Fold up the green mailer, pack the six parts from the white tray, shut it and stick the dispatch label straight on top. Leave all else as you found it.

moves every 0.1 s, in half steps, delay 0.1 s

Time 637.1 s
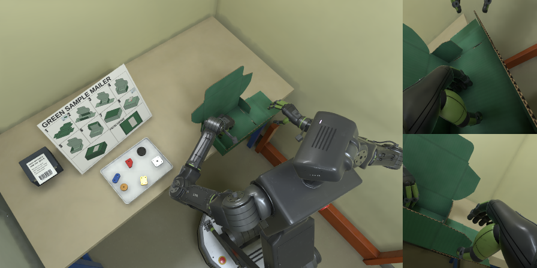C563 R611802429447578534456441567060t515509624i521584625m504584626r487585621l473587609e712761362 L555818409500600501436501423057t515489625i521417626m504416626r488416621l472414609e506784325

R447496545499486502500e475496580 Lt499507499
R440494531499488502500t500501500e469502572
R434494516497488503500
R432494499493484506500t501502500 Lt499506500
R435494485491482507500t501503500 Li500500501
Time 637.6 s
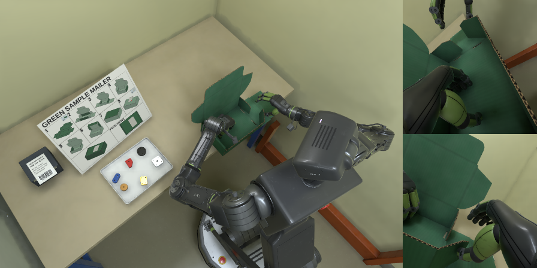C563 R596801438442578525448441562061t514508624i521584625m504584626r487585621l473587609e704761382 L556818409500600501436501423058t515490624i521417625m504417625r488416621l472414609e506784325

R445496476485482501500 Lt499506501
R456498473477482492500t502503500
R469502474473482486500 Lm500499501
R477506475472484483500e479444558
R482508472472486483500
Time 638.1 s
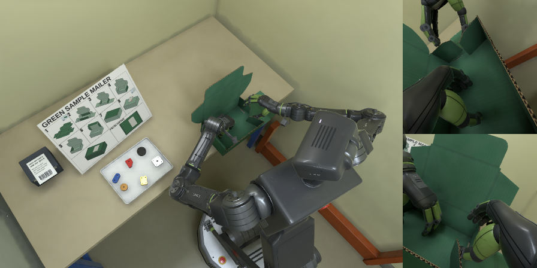C563 R583801430442582502436453561059t514510624i521584625m504584626r487585621l473587609e697753398 L556818409500600501436501423058t515490624i521417625m504416625r488416621l472414609e506783325

R486508467471486485500t502500500
R493508468474490484500t502499500
R497508467476496483500 Li500499500
R499506474483498489500t502498500
Lm499499501
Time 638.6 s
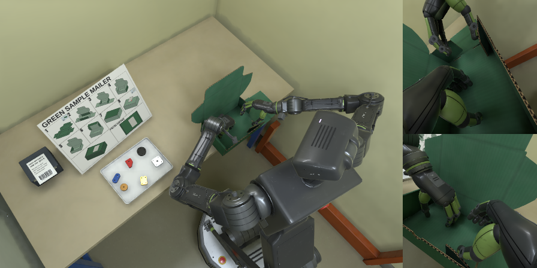C563 R581804421457587476425479562058t515511624i521584625m504584626r487585621l473587609e691742408 L556818409500600501436501423058t515490624i521417625m504417625r488416621l472414609e506783325

R502498507508504503500t502496500
R503492520519508511500t502494501 Lt499505500
R505488532528510517500t500495500
R507488534530510517500 Li500498500
R513490535528514517500t499498500
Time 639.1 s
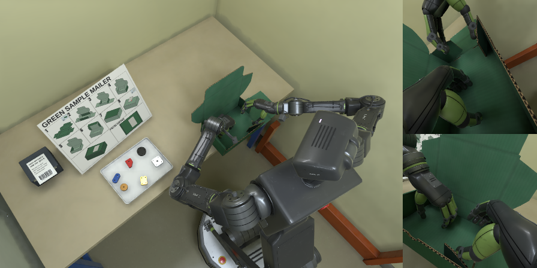C563 R581803424452586483427472563060t517509625i521584625m504584626r487585621l473587609e694746405 L556818409500600501435501424058t515490624i521417625m504417625r488416621l472414609e506783325

R519492535527516514500t499499500
R531494533527518512500t499500500 Lm499498501
R540496531526522511500t499502500
R557500529519522505500 Lt500505500
R574502525514520497500
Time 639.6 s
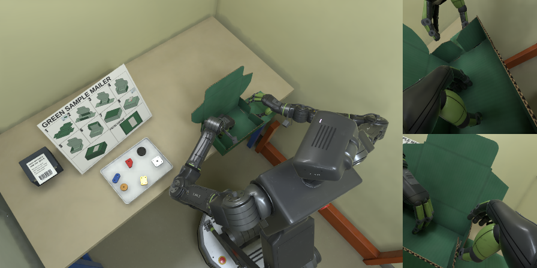C563 R589800435440578516444445562062t515507625i521584625m504584626r487585621l473587609e701759389 L556818409500600501435501424058t515490624i521417625m504417625r488416621l472414609e506783325

R567500516505522498500t500501500
R545496506496528505500 Lm500499501
R527492501490532511500e509516458
R520492499486532514500 Lt501505501
R516490497486532514500
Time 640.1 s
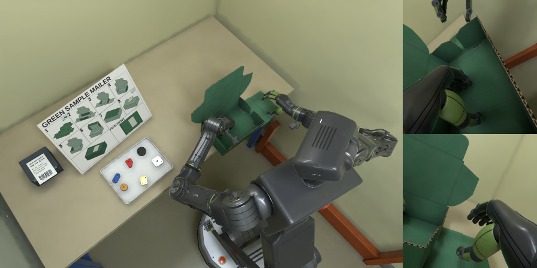C563 R604800439443577530459442570060t515509625i521584625m504584626r487585621l473587609e708762374 L556818409500600502435501424058t514490624i521417625m504417625r488416621l472414609e506783325

R516490497485530512500 Lt501505501
R518492498485530512500
R518492498486530514500
R516492497486530514500 Lt501505500
R516494497486530514500
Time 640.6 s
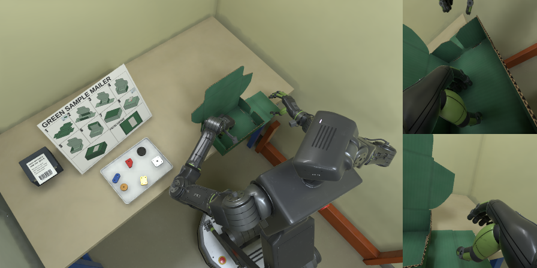C563 R611797439443573537493451587060t515509625i521584625m504584626r487585621l473587609e707768364 L556818409500600501435501424058t515489625i521416625m504416625r488416621l472414609e506783325

R522498499488530515500e486528463
R523504500491528518500e483530458 Li500500501
R526510503492528521500e478532449 Li500501500
R528516506492528523500e474532444
R530520507496526524500e468532442
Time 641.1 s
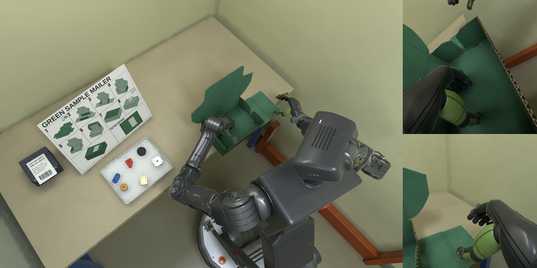C563 R617797439443569544522461589060t515509625i521584625m504584626r487585621l473587609e703776353 L556818409500600501435501424058t515489624i521416626m504417625r488416621l472414609e506784325

R531526507496526524500
R531524507496526524500 Lt501505500
R532524505497524525500
R532526505497524525500
R531526507496526524500
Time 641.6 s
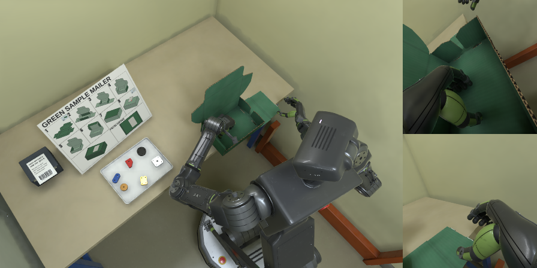C563 R627803441440557557553476581060t515509625i521584625m504584626r487585621l473587609e693784337 L556818409500600501435501424058t515490624i521416625m504417625r488416621l472414609e506784325

R531524507496526524500 Lt502505500
R531524507497526526500 Lm500499500
R528522506497524525500e458516474
R526520505497522520500
R518514504497516514500
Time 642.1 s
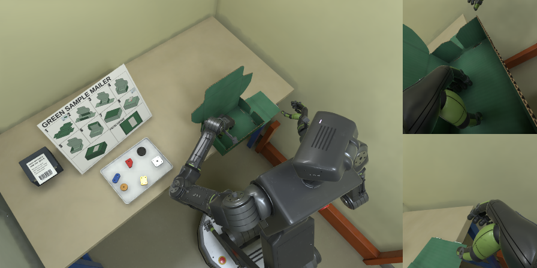C563 R636810443442546568573493568060t515509625i521584625m504584626r487585621l473587609e681790326 L556818409500600502435501424058t515490624i521416625m504416625r488416621l472414609e506784325

R506506502
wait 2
Lt502504501i500502500
Lm500499501
hold
R496498505
Lm499500501
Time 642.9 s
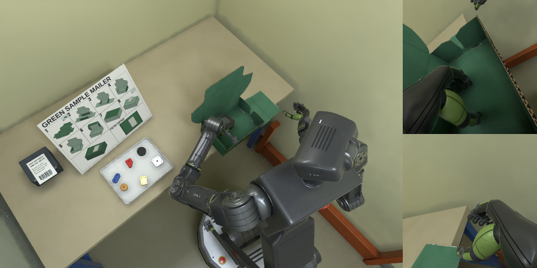C563 R639812443445542572579500561060t515509625i521584625m504584626r487585621l473587609e677791325 L556818409500600501435501424058t515489624i521416625m504416625r488416621l472414609e506783325

Li500502501
hold
hold
R495528502t500495500i500505500m500505500r500505500l500504499e490504498 Li500502500
R492554505e486508503
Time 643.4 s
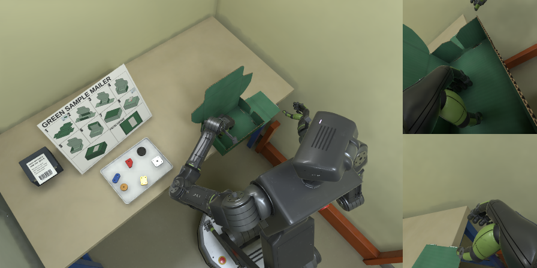C563 R639812444445542572579500561060t515509625i521584625m504584626r487585621l473587609e677791325 L556818409500600502435501424058t515490624i521417626m504417626r488416621l472414609e506784325

R488560510t500496500e476514508
R485554518e464520512
R478538524e465520519
R475516529e477516528 Lm500499500
R473492528e497510533
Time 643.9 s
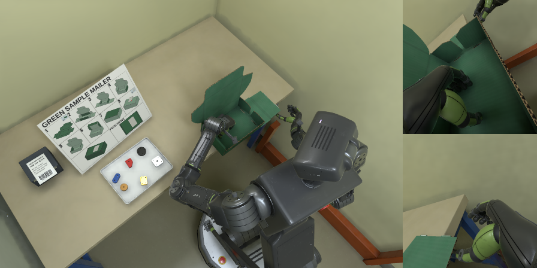C563 R635826448445542572579500561070t515504625i521589625m504589625r487590621l473591608e670795328 L556818409500600501435501424058t515490624i521417626m504417626r488416621l472414609e506784325

R474470525498498499500e514502533
R482448515500494500500e525496524 Li500502499
R486432503500492500500e536490517
R484426496499492497500e542486520 Lt502504500
R479426492497492497500e542484526
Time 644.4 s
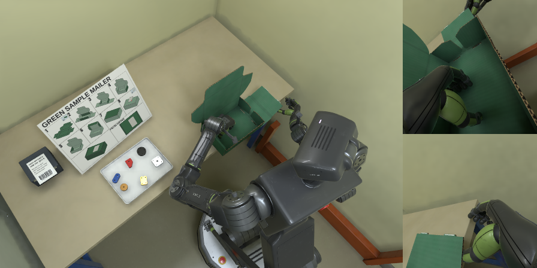C563 R630816452442542570577500564070t514504625i521589625m504589625r487590621l473591608e674796335 L556818409500600501435501424057t515490624i521418625m504416625r488416621l472414609e506784326

R472430490493492495500t502500500e538486531
R463434484492490493500e529488536 Li500500501
R456440482492490493500e517494540 Li500499501
R449448477490488492500
R442456477488488487500
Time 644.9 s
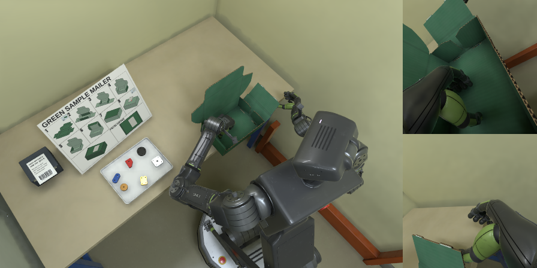C563 R621796447439550562571500570069t515505625i521589625m504589625r487590621l473591608e682792344 L556818409500600501435501424057t515490624i521418625m504416625r488416621l472414609e506783325

R440462478487488484500 Lm500500501
R437470479486488486500e468512559 Li500498500
R437478479488488487500e460512556
R445490482491492488500t501499499e458514540 Lt502504501
R453500483493494491500e459512524
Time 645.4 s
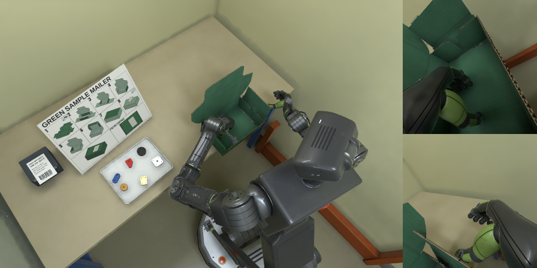C563 R605789440440564548563500578069t515505625i521589625m504589625r487590621l473591608e675795358 L555818409500600501435501424057t515490624i521418625m504416625r488416621l472414609e506784325

R457504484494496493500e462510516 Li500497501
R456506486494498493500 Lt502504500i500498500
R459508485494498493500t500499500
R459510483494498493500
R460516481493500491500 Li500497500
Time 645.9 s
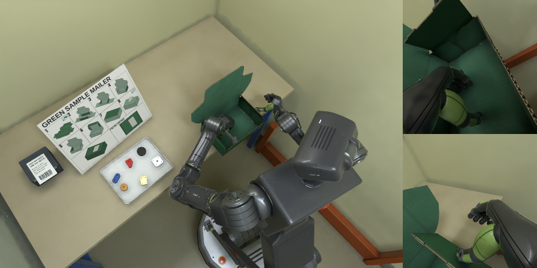C563 R595790435443570543560500580066t515507624i521589625m504589625r487590621l473591608e664799362 L555818409500600501435501424058t515490624i521417625m504416625r488416621l472414609e506784325

R464524483491504488500t501494501
R473532488491506488500t501493501
R481538493490508488500t500493501e474504501 Lt502503501
R492542499490508488500t499494500e482502504
R502544507490508488500e489502502
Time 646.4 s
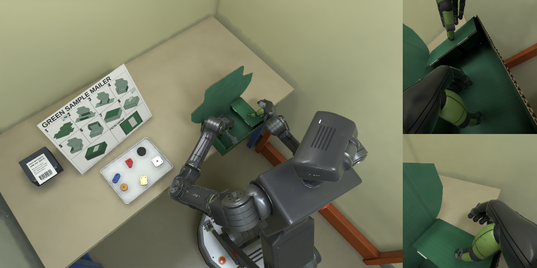C563 R588798431453579539564500577070t517503625i521589625m504589625r487590621l473591608e653801362 L555818409500600501435501424059t515489624i521415625m504416625r488416621l472414609e506783325

R507542511493510491500t498498499e494500500 Li500501500
R506538513494510493500t497500499e504498508
R504526508t496502500e507498509 Lt501504500i500502500
Rt496503500 Lm499501500
Rt496504500 Li500502500
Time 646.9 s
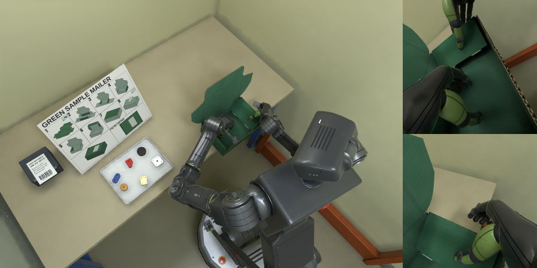C563 R590807433460584537569501573074t516500624i521589625m504589625r487590621l473591608e652800364 L555818409500600501435501424059t515489624i521415625m504416625r488416621l472414609e506783326

Rt496505500
hold
Rt497504500 Li500502500m500501501
Rt497504500
Ri500499500m500499500r500498500l500499500 Li500503500
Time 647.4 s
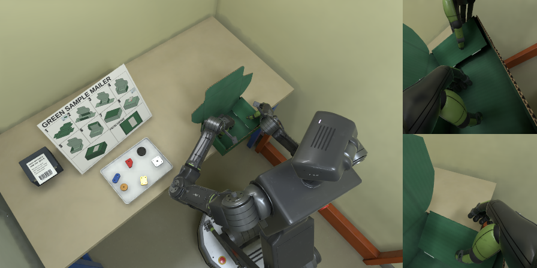C563 R590807433460584537569501573071t515503624i521589625m504589625r487590621l473591608e653801364 L555818409500600501435501424059t515490624i521416625m504417625r488416621l472414609e506784326

R499506504499500497500t499502500i500495500m500495500r500494500l500494501
R493514506496498492500t499501500l500494501
R490520509493496491500i500495500m500495500r500494500l500494500
R488522509491494490500i500495500m500495500r500495500l500496500
R488522509491496490500i500495500m500495500r500495500l500496500
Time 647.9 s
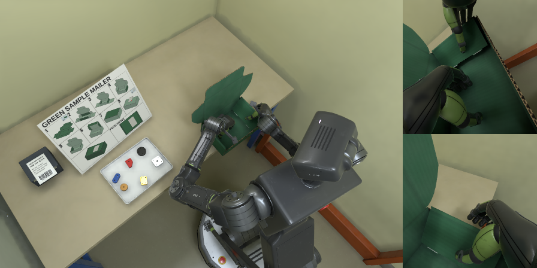C563 R588810434463587533567501574066t516502624i521583625m504583626r487583621l473583609e651800365 L555818409500600501435501424058t515490624i521417625m504417625r488416621l472414609e506784326

R488522509493496489500i500495500m500495500r500495500l500495500
R490516505496496492500i500495500m500495500r500495500
Ri500495500m500495500r500495500l500496500
R499502502i500495500m500495500r500495500l500496500
R499500502500500500500i500495500m500494500r500496500l500496500 Lt500503501
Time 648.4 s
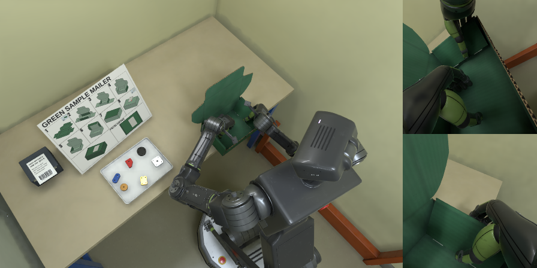C563 R586814434468591528565500576058t515502624i521575625m504575626r487575621l473577609e648800367 L555818409500600501435501424058t515490624i521417625m504417625r488416621l472414609e506784326

Ri500495500m500494500r500496500l500496500
R499498502i500495500m500494500r500496500l500496500
R499496502i500495500m500494500r500496500l500495500 Lt500503500i500500501
Ri500495500m500494500r500496500l500495500 Li500499500
Ri500495500m500494500r500496500l500495500
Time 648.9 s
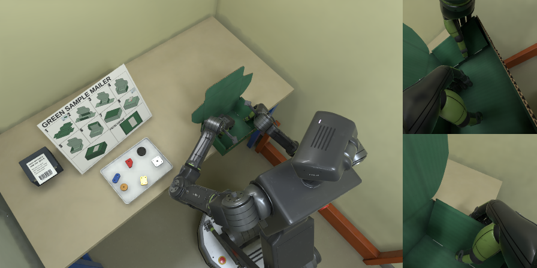C563 R587814434468591527565500576050t515502624i521567625m504566626r487568621l473570609e648800367 L555818409500600501435501424057t515489625i521418626m504417625r488416621l472414609e506783326

Ri500495500m500494500r500496500l500495500 Li500498500
Ri500495500m500494500r500496500l500495500
Ri500495500m500494500r500496500l500495500
Ri500495500m500494500r500496500l500495500 Li500498500m500501500
Rt500505500i500498499m500499499r500495500l500494500
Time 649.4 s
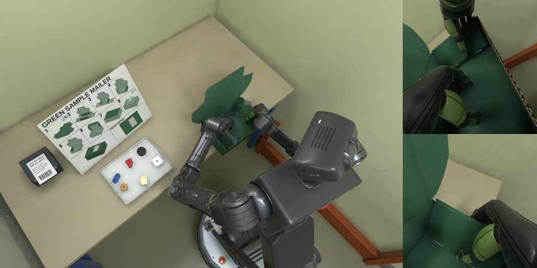C563 R586814434468590528565500576042t515502624i521560626m504557626r487562621l472562609e648800367 L555818409500600501435501424057t515489624i521418625m504416625r488416621l472414609e506784325

Rt501518500i500494498m500497498r500491500l500494500
Rt501529497i500489495m500494496
Rt502533496i499485494m501491496 Li500498500
Rt500518498m501491496l500499500
Rt500512498i499486494m501492496 Li500497500
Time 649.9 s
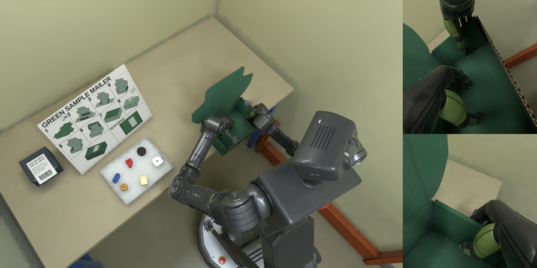C563 R587814435468591528565500576018t516522624i521556624m504554624r487553621l472555609e648800368 L555818409500600501435501424058t515490624i521418625m504416625r488416621l472414609e506784325

Rt500509498i500488495m500493496
Rt500513497i500487494m500493496
Rt500515497
Rt501523494i498480494m501484495r500495500l500496500 Li500496500
Ri497477493m501483495l500494500
Rt501524494i498476492 Lt499503500
Rt501523493i500478490m502485492r500498500 Lm500501501
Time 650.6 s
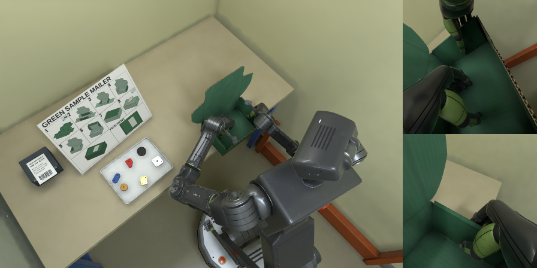C563 R587814435468590528565500576014t515522624i519553626m503551626r487549622l472551610e648800368 L555818409500600501435501424058t515490624i521417625m504417625r488416621l472414609e506784325

Rt501520494m502487493r500499500
Ri498482491 Li500496501
Lm500499501
Rm502490494 Lt500499501m500498501
L496526494m500497501
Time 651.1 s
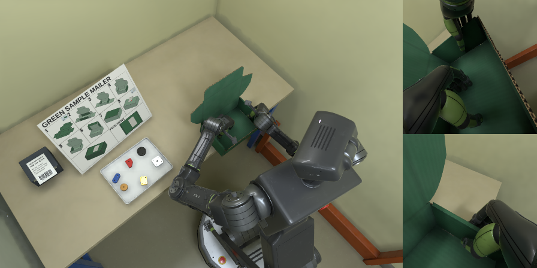C563 R587814435468590528565499576004t515528623i520548625m503546625r487547621l472549609e648800368 L555818409501600502436502424059t514492624i521417626m504419625r488416621l472414609e506784325

L498516495t500498501
L498506495m500496501
L499494497497498501500t501500500i501497500
R490500498 L499488502t501497500i500501500m500499500
R485500507 L490488511t501492499i500506499m500503499
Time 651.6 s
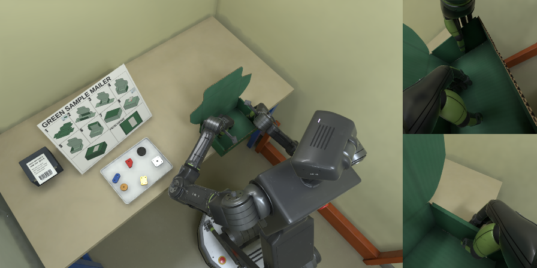C563 R586814435468591528565500576004t515527623i520547624m505545625r487547621l472549609e648800368 L555818408500600500436500423061t515491625i521414626m504416626r488416621l472414609e505783325

R477500517i499485493m500493496 L477492521500502500500t501485498i500510499m500506498
R469500527500502500500t500515497i499487494e467492526 L470496530t500502500i500499500m500499500
R462500533e461490531 L464496536i500496500
R459500536500502500500e457488529 L460498541500502500500
R455500535500502500500t502518495 L457496542m500499500
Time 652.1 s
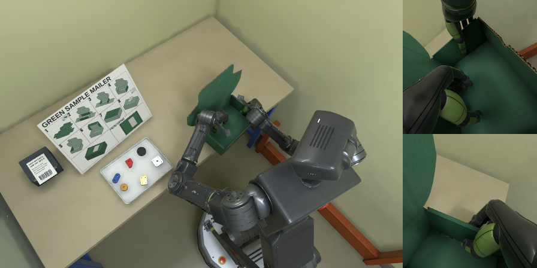C563 R578814442468591528566500575004t514526623i521545624m505545625r487547621l472549609e641799373 L547817416500600500435500424056t515488625i521417625m504417625r488416621l472414609e504780330

R455500537t503521494i498487494m500491495 L457496542502502501500
R457500537500502500500t503524493i498486493m500490494 L458498540
R459500536t503521494i498487494m500491495 L460498539500502500500
R465500532502502501500t504524492i498486493m501491494 L464496536500502500500
R471500528502502501500t504525492 L470496530
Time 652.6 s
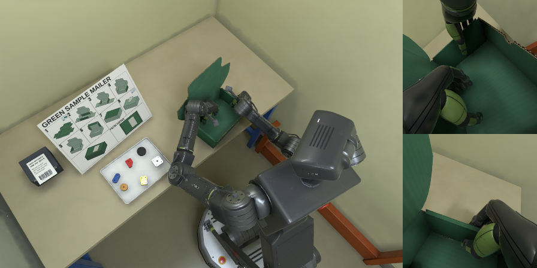C563 R566814452469591528567500574004t513526624i520544623m505545625r487547621l472549609e628794380 L535817427500600499434500425058t515490625i521417625m504417625r488416621l472414609e504774338

R478500520t504525492i498487493 L480498520
R488500510i498488494 L488498510
Rt504524493r500499500 L497498501
Rt505525492i498486493m501490494
hold
